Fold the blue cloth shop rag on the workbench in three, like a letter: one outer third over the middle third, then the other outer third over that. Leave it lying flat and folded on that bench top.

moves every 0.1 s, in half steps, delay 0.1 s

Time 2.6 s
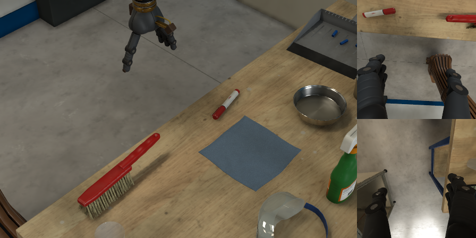C544 R403734393500600500570500571126t500425645i523574647m500574647r477574647e345703450 L475740567500600500430500429126t500576645i523426647m500426647r477426647e436687644

hold
Li500498499r500498499
Li500490495r500490495
Li500486493r500486493
Li500480489r500480489
Li500485491r500485491
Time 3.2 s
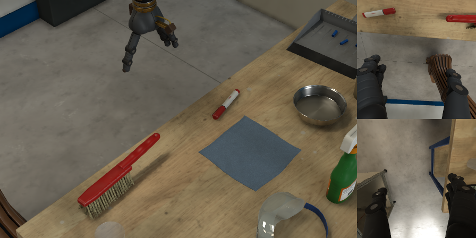C544 R403734393500600500570500571126t500425645i523574647m500574647r477574647e345703450 L475740567500600500430500429126t500576645i523416642m500426647r477416642e436687644

Li500487491r500487491
Li500490492r500490492
hold
hold
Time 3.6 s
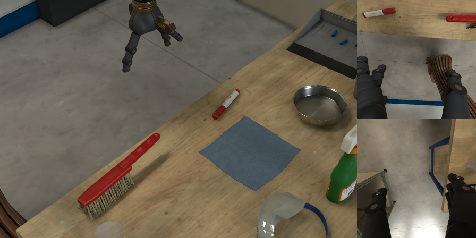C544 R403734393500600500570500571126t500425645i523574647m500574647r477574647e345703450 L475740567500600500430500429126t500576645i523400631m500426647r477400631e436687644

R500504500 L500504500i500499499r500499499
R500514500e500516500 L500514500e500516500
R498530501e500532500 L500530500e501528502
R500542500e498542501 L500542500e500542500
